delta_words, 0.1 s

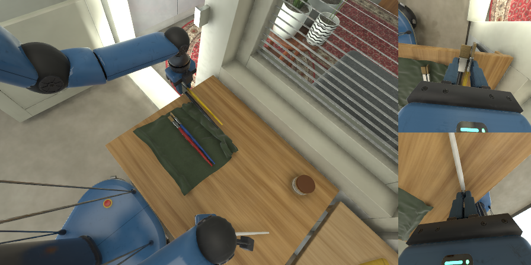R 67 622 -16, 0 100 0, 4 0 -100, 8. L -1 619 490, 11 99 9, 75 -14 64, 30. Base. Camera 679, 9 90 43, 100 -9 0

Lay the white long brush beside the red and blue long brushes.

R left 6 up 6 away 31 cw 5 open 1 L right 0 tipaway 0 close 10
